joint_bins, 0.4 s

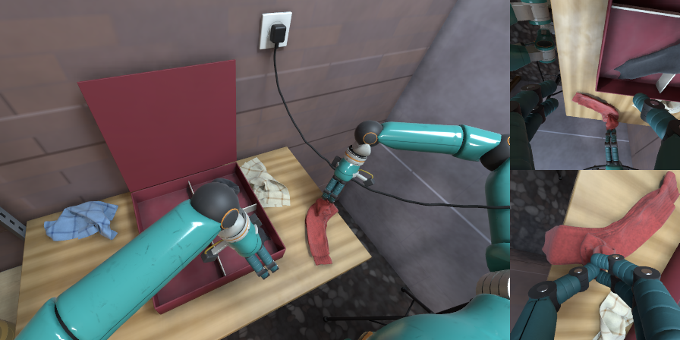R joints 128 78 -95 102 120 -71 -69, 509 -181 810, -12 29 -95, -40 86 31, 0, tips 0 -3 143, 12 3 144, -12 7 146. L joints 128 87 -72 125 121 -75 -108, 413 136 912, -2 -37 -93, 100 7 -5, 89, tips 0 54 146, 12 -52 147, -12 -52 147. Torso joints 301. Base. Camera 224 278 1447, 56 -34 -75, -43 -90 8

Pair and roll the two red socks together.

128 128 128 128 128 128 128 0 128 128 128 128 128 128 128 128 128 142 112 114 146 105 146 212 122 128 121 128 128 139 128 128 139 128 127 128 128 128
